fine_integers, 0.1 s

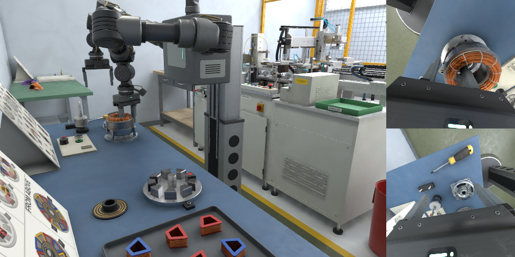R 440 -270 199, 0 0 -100, -100 0 0, 110. L 366 0 66, 1 0 -100, 89 46 1, 50. Base. Camera 595 1175 390, -40 -87 -30, -91 42 -1
43983,-27043,19929,22173,-22210,30,11000,36568,26,6611,16325,26717,107,4975,0,0,0

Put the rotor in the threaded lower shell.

45690,-25161,19409,21881,-22499,25,7000,36478,99,9397,16321,26717,113,4975,7,0,4
